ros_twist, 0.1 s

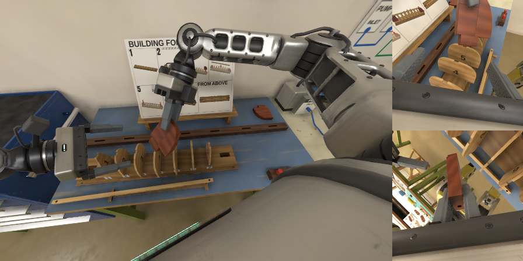R 355 -63 232, -38 52 -76, 35 -69 -64, 18. L 366 71 202, 7 -91 -41, -98 1 -19, 104. Base. Head -25 52. Camera 108 -32 505, 56 -26 -78, -42 -91 0

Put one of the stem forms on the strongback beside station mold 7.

right_twist: {linear: {x: -0.158, y: -0.174, z: -0.032}, angular: {x: -0.74, y: -0.33, z: 0.93}}
right_gripper: {position: 0.000}
left_twist: {linear: {x: -0.003, y: 0.006, z: -0.056}, angular: {x: 1.16, y: 0.09, z: -0.05}}
left_gripper: {position: 0.104}
cmd_vel: {linear: {x: 0.000, y: 0.000}, angular: {z: 0.00}}
head: {pan: 0.00, tilt: 0.00}
